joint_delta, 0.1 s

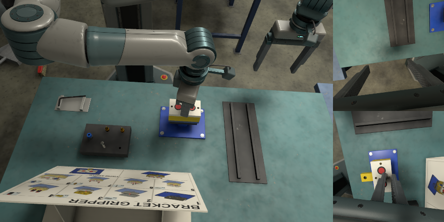R joints 96 10 -96 88 -84 85 -159, 603 44 120, 0 0 -100, 83 -55 0, 16. L joints 94 61 -85 110 -86 97 29, 555 366 165, 0 0 -100, -34 -94 0, 112. Torso joints 707. Base. Camera 946 -146 756, -48 18 -86, 29 95 3

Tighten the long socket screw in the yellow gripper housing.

R500499501501496502461500 B500500500
